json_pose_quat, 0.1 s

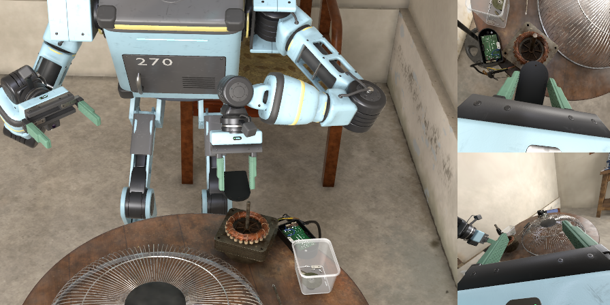R 508 -192 267, 75 66 -7, 66 -75 -4, 110. L 495 160 122, 46 4 -89, 11 -99 1, 57. Camera 1764 115 1135, -81 2 -59, 0 100 3
{"right": {"position": [0.508, -0.192, 0.267], "rotation": [0.255, -0.689, -0.246, -0.633], "gripper": 0.110}, "left": {"position": [0.495, 0.160, 0.122], "rotation": [0.009, -0.970, -0.055, -0.238], "gripper": 0.057}}

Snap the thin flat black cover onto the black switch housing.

{"right": {"position": [0.508, -0.191, 0.268]}, "left": {"position": [0.493, 0.211, 0.120], "rotation": [0.030, -0.962, -0.132, -0.235], "gripper": 0.046}}
